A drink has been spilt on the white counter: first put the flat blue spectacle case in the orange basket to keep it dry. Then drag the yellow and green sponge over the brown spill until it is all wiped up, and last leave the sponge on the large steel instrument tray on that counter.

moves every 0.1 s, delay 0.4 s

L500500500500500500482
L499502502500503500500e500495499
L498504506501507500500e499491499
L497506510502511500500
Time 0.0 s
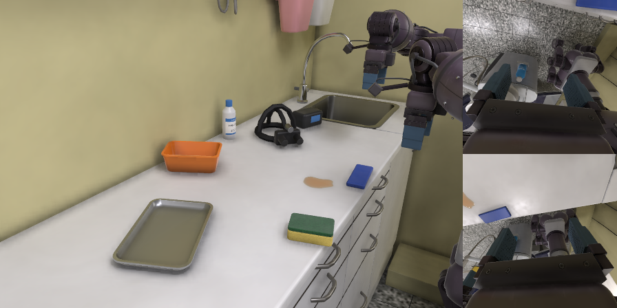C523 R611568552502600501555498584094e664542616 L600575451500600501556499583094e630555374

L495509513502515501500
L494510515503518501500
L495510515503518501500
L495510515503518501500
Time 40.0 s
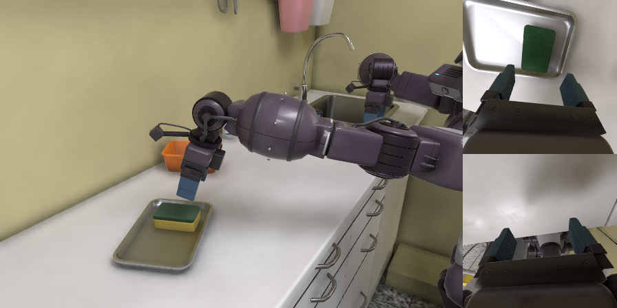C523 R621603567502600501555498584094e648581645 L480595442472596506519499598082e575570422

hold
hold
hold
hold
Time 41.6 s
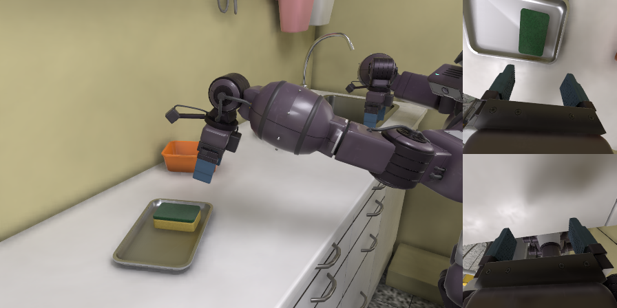C523 R621603567502600501555498584094e648581645 L485590444472596506519499598082e577571418

hold
hold
hold
hold
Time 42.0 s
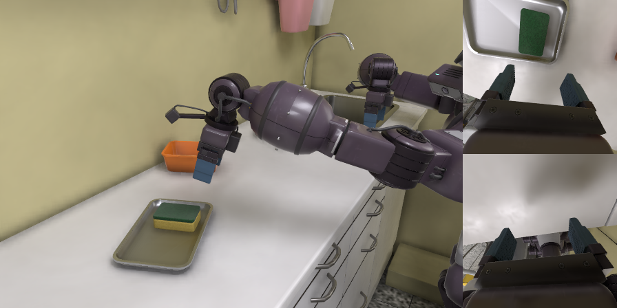C523 R621603567502600501555498584094e648581645 L485590444472596506519499598082e577571418

done
